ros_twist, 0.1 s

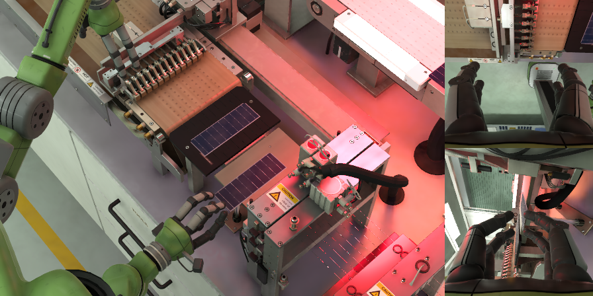R 489 13 200, 100 6 -2, -1 -15 -99, 15, tips 18 -15 146, 18 16 147, -18 15 146, -18 -16 147. L 516 396 358, 0 0 -100, 0 -100 0, 126, tips 18 74 147, 18 -74 147, -18 -74 147, -18 74 147. Camera 34 -581 1592, 34 42 -84, 76 -65 -2

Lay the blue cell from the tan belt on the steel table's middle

right_twist: {linear: {x: 0.004, y: 0.008, z: 0.067}, angular: {x: -1.65, y: 0.14, z: -0.06}}
right_gripper: {position: 0.015}
right_thumb: {thumb_x: 0.000, thumb_y: 0.000, thumb_z: 0.000}
right_index: {index_x: 0.000, index_y: 0.000, index_z: 0.000}
right_middle: {middle_x: 0.000, middle_y: 0.000, middle_z: 0.000}
right_ring: {ring_x: 0.000, ring_y: 0.000, ring_z: 0.000}
left_twist: {linear: {x: 0.000, y: 0.000, z: 0.000}, angular: {x: 0.00, y: 0.00, z: 0.00}}
left_gripper: {position: 0.126}
left_thumb: {thumb_x: 0.000, thumb_y: 0.000, thumb_z: 0.000}
left_index: {index_x: 0.000, index_y: 0.000, index_z: 0.000}
left_middle: {middle_x: 0.000, middle_y: 0.000, middle_z: 0.000}
left_ring: {ring_x: 0.000, ring_y: 0.000, ring_z: 0.000}
